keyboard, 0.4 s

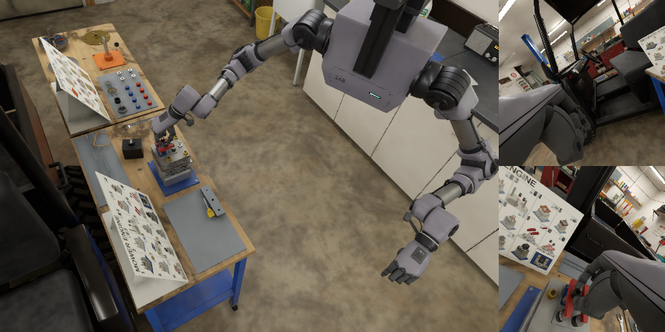R -241 1035 911, 1 100 0, -94 1 -33, 3, tips 14 34 124, 21 59 125, 5 45 63, -12 42 56, -28 40 51. L 502 977 382, -30 94 -18, 62 34 71, 0, tips 21 -44 80, 20 -47 125, 5 -44 74, -11 -40 66, -27 -37 60. Base. Camera 1256, 7 78 62, 100 -9 0

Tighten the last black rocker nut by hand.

R> d1 e24 j1 x3 thumb 0 3 -1 index -1 -3 -1 ring 0 1 0
